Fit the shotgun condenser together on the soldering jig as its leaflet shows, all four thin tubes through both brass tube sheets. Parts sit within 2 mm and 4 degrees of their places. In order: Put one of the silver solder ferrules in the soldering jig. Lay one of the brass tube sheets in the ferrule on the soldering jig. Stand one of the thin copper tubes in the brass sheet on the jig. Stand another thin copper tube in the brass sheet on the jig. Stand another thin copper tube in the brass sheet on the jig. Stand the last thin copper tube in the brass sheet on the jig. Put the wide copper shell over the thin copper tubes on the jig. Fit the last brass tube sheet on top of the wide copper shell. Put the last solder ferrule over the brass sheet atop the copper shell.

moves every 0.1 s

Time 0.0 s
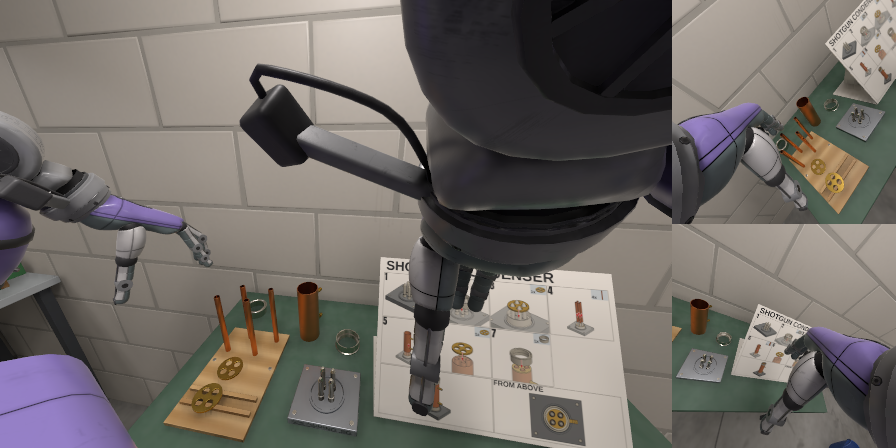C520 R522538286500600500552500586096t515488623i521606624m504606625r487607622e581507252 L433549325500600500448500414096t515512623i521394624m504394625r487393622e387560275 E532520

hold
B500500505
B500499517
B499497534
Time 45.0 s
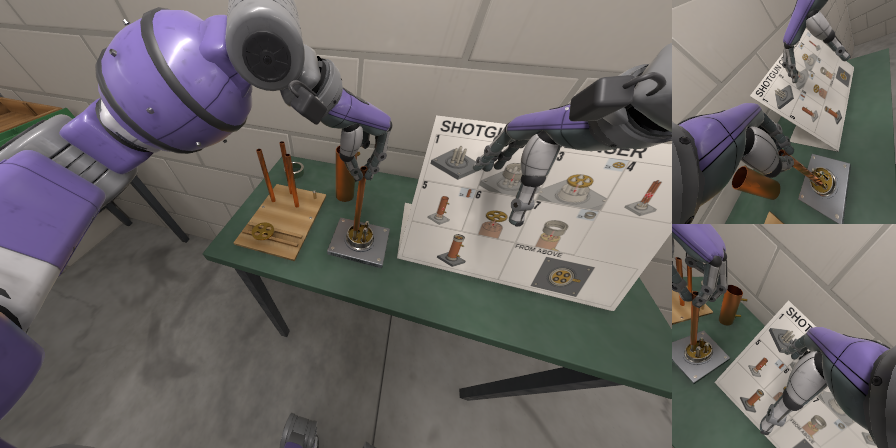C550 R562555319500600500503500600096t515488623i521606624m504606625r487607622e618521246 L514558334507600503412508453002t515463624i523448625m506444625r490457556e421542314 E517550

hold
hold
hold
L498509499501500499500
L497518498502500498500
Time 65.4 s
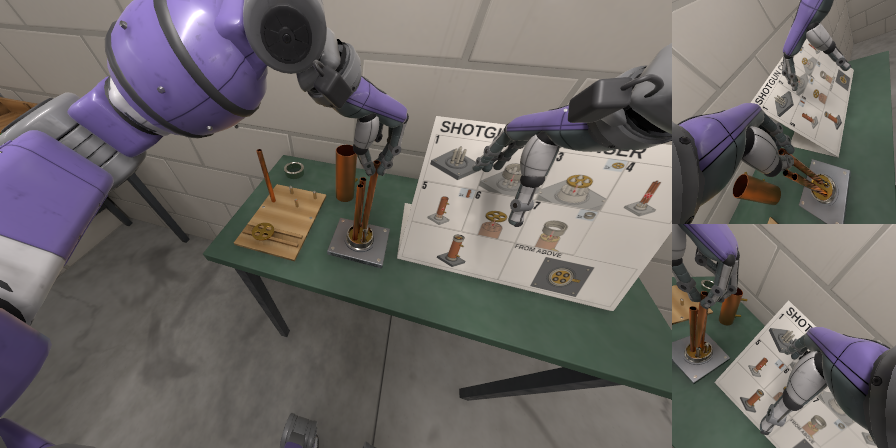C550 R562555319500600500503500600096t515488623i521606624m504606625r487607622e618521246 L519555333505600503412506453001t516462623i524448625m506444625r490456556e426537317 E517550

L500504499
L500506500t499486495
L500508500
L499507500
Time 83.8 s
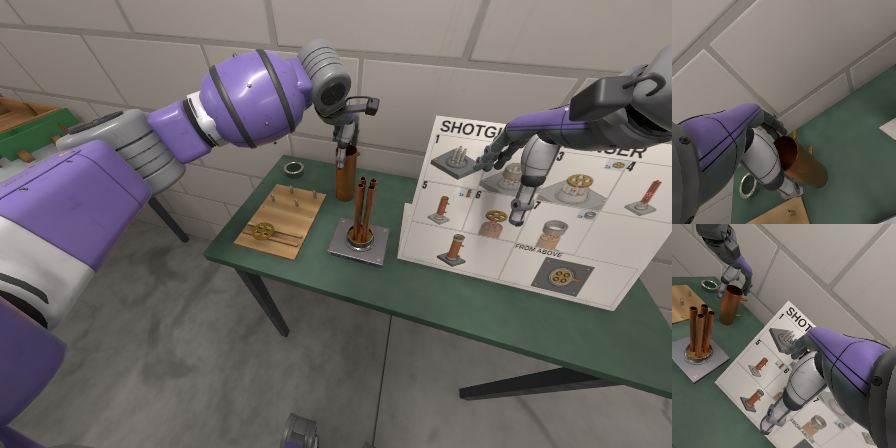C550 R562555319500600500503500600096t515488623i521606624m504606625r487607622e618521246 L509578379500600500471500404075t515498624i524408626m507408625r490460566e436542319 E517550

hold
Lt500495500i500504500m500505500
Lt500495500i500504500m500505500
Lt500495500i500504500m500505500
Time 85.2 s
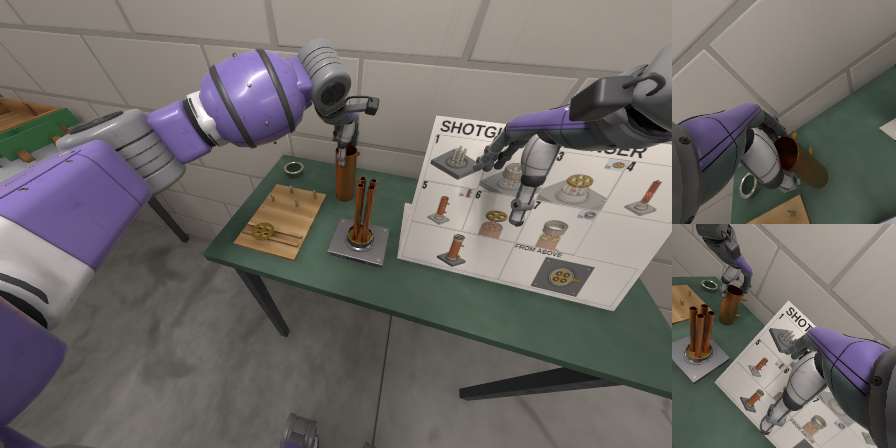C550 R562555319500600500503500600096t515488623i521606624m504606625r487607622e618521246 L509578379500600500471500404050t515488624i524423626m506423625r490460566e436542319 E517550

Lt502474495i499513497m499513497
L500498500t502476496i499513498r500500497
L500486500500501500500t502475496i499514498m499513497r500500497
L500471499500503500500m500513497
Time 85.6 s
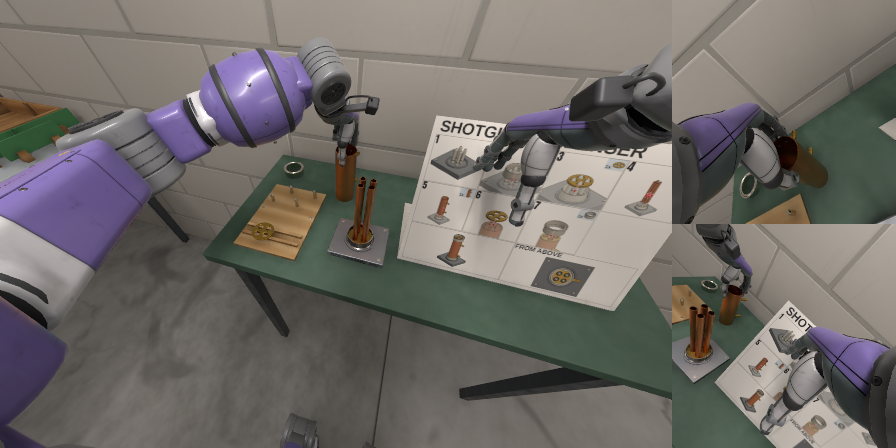C550 R562555319500600500503500600096t515488623i521606624m504606625r487607622e618521246 L509577379500600500471500404047t515486624i524424625m506424625r490460562e436541319 E517550

L500457498500509500500r500500497
L500450496500515500500
L500446496500518500500r500499497
L501445496500520500500e501475501
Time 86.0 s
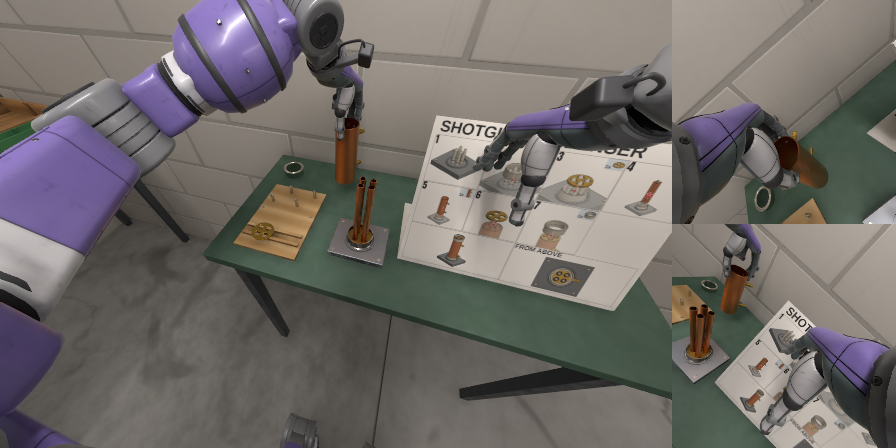C550 R562555319500600500503500600096t515488623i521606624m504606625r487607622e618521246 L509558377500600500454500411047t515486624i524424625m506425625r490459559e435533320 E517550

L502447494500520500500e503473501
L502447492500519500500r500499498
L501449491500519500500
L501456489500519500500
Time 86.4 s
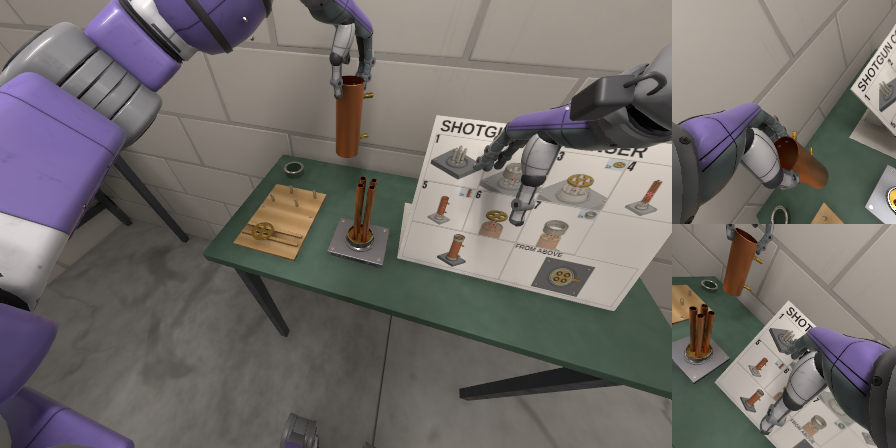C550 R562555319500600500503500600096t515488623i521606624m504606625r487607622e618521246 L509537375499600500431500427047t515486624i524424625m506425625r490458556e438523320 E517550

L503465480500519499500
L506474469500519500500
L509484457500520500500
L511493450500519500500e491502498
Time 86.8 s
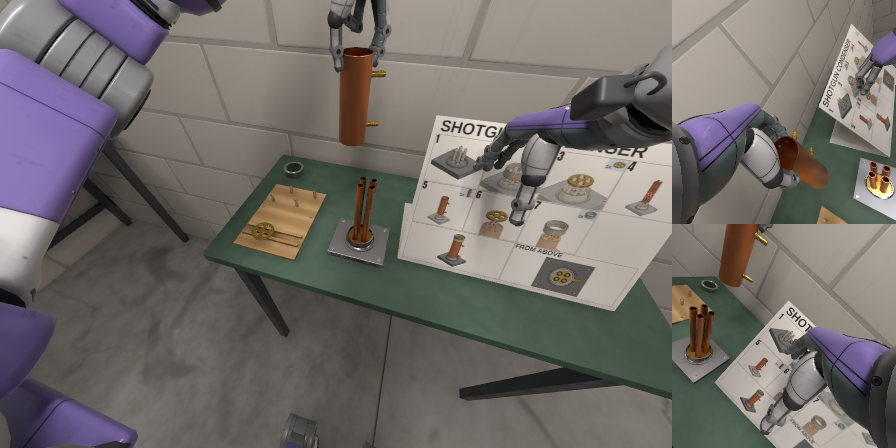C550 R562555319500600500503500600096t515488623i521606624m504606625r487607622e618521246 L512525363500600501414500449047t515486624i524424625m506425625r490458556e438519320 E517550

L510499448499519500500e490505498
L510500450499519500500e494506499
L509501456499517500500e498505500
L508501464499514500500
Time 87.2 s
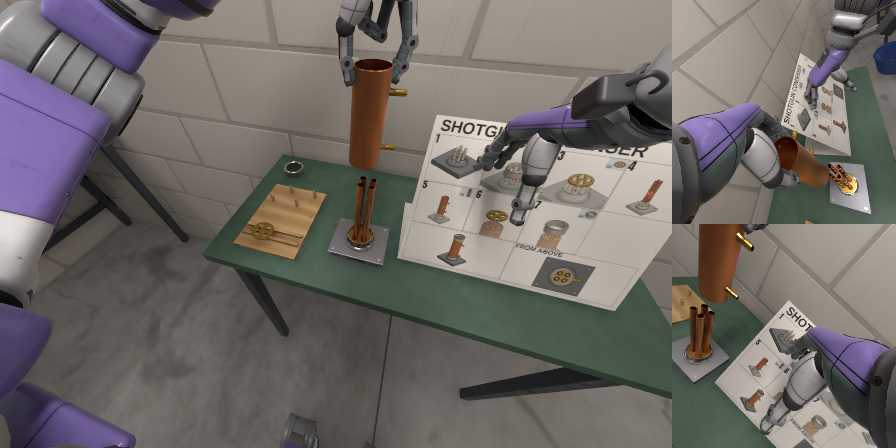C550 R562554319500600500503500600096t515488623i521606624m504606625r487607622e618521246 L516525343500600501404501473047t515486624i525424625m506425625r490458556e435521320 E517550

L505505476499510500500
L503508487499505500500
L501507495
L501505498499500500500
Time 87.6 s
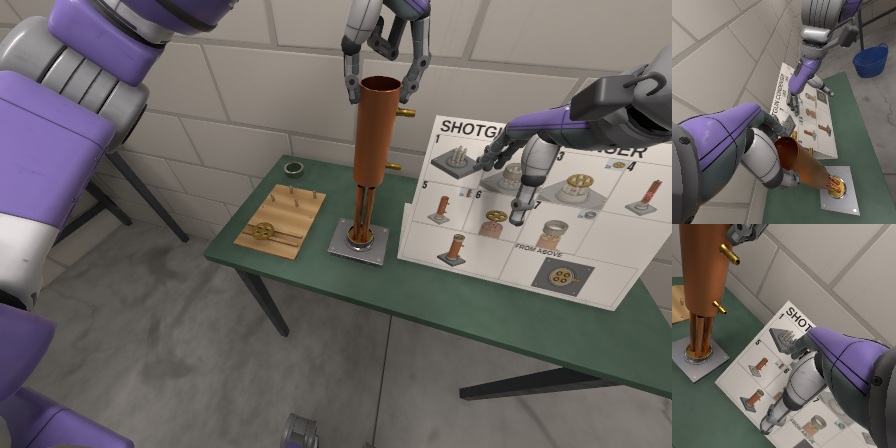C550 R562555319500600500503500600096t515488623i521606624m504606625r487607622e618521246 L517528336500600501402500482047t515486624i525424625m506425625r490458556e435523320 E517550

hold
hold
hold
hold
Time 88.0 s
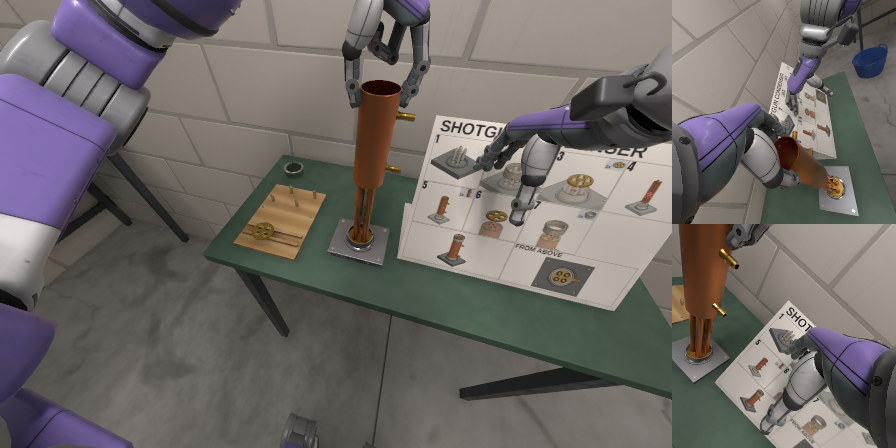C550 R562555319500600500503500600096t515488623i521606624m504606625r487607622e618521246 L517529336500600500402500482047t515486624i525424625m506425625r490458556e435524320 E517550

hold
hold
hold
L499499499
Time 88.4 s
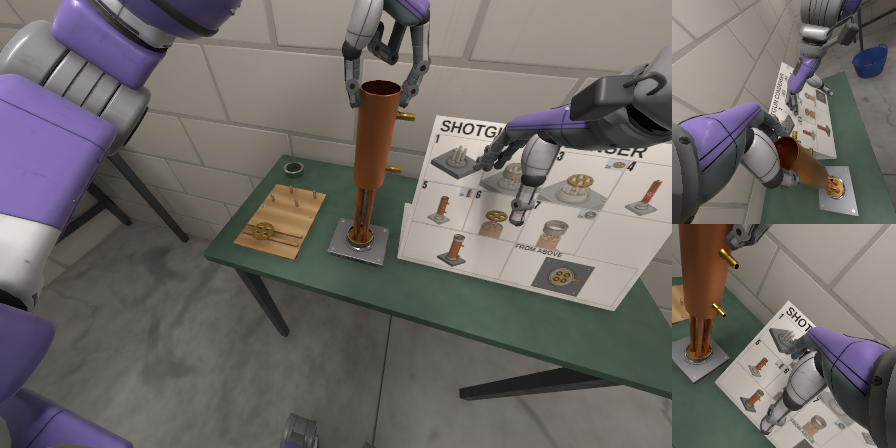C550 R562555319500600500503500600096t515488623i521606624m504606625r487607622e618521246 L517529336500600500402500482047t515486624i525424625m506425625r490458556e435524320 E517550

L499500499500499500500
L499503499
L499508500
L500516500
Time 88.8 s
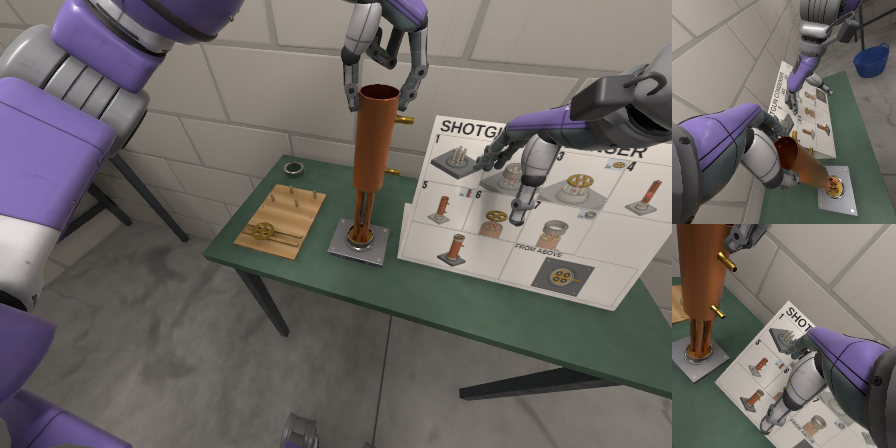C550 R562555319500600500503500600096t515488623i521606624m504606625r487607622e618521246 L517531336500600500402500482047t515486624i525424625m506425625r490458556e434525320 E517550

L500524500
L500533500
L499539500
L500543500
